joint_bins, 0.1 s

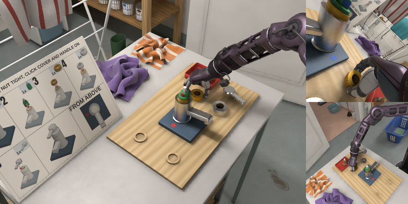R joints -60 105 -3 66 24 18 91, 384 -600 892, 0 0 -100, 98 -17 0, 42, tips 13 10 105, 20 65 105, 5 66 105, -8 34 52, -17 33 48. Torso joints 729. Base. Camera 427 247 1683, 9 -70 -71, -99 -14 1

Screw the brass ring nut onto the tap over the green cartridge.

147 132 110 132 125 134 128 87 128 128 128 128 128 128 128 128 128 128 128 128 128 128 128 128 128 128 128
